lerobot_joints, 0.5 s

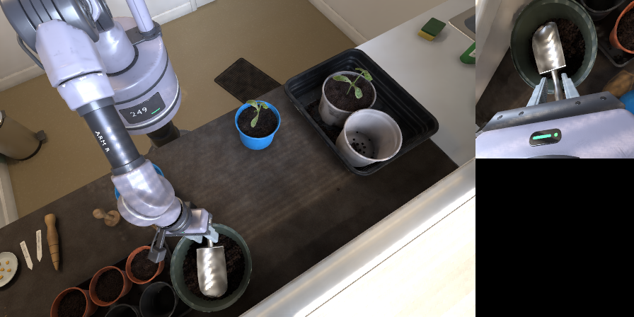R joints 5 53 76 -152 -43 26, 665 -4 1035, 27 16 -95, -49 -83 -28, 34. Torso joints 277. Camera 780 52 1712, -36 17 -92, 50 86 -4
{"j1.pos": 4.6, "j2.pos": 53.1, "j3.pos": 76.1, "j4.pos": -151.5, "j5.pos": -42.7, "j6.pos": 25.8, "grip.pos": 31, "t1.pos": 276.8}

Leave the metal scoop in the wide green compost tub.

{"j1.pos": 5.6, "j2.pos": 43.9, "j3.pos": 78.1, "j4.pos": -151.2, "j5.pos": -51.5, "j6.pos": 30.2, "grip.pos": 31, "t1.pos": 276.8}
